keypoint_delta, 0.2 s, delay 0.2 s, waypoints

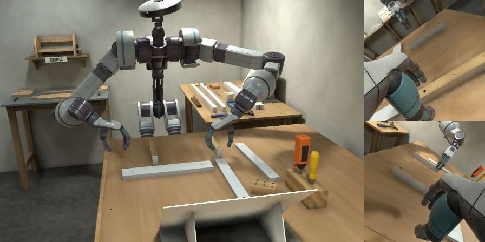R -327 622 1529, 14 99 2, 98 -14 16, 50, tips 22 22 153, 30 93 155, 6 93 154. L 167 645 1572, 0 100 0, 99 0 16, 65, tips 21 -15 153, 30 -101 154, 6 -101 154. Base. Camera 1496, -1 31 95, 100 3 0

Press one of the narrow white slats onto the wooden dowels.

R500500500505499501496500500t500500500i500499500m500500500 L610470480504500502496500498t500501500i500499500m500499500 B500500500
